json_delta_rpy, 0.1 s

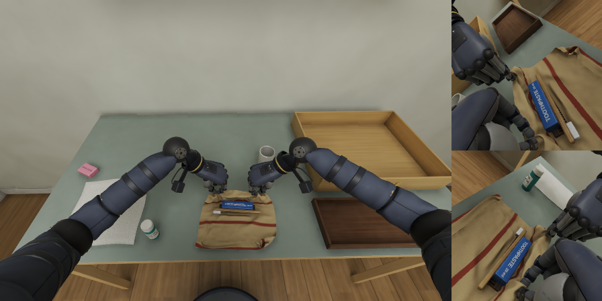R 457 -111 79, 0 0 -100, -8 100 0, 0, tips 15 43 123, 16 54 124, 7 45 63, -10 43 56, -22 42 51. L 464 32 79, 0 0 -100, 3 100 0, 0, tips 16 -41 123, 16 -55 124, 7 -45 63, -10 -43 56, -22 -42 51. Base. Head 0 49. Camera 128 0 674, 66 0 -75, 0 -100 0

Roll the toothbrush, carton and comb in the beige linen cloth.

{"right": {"position": {"x": -5.8, "y": -0.1, "z": -1.2}}, "left": {"position": {"x": -5.7, "y": -0.1, "z": -1.5}}}
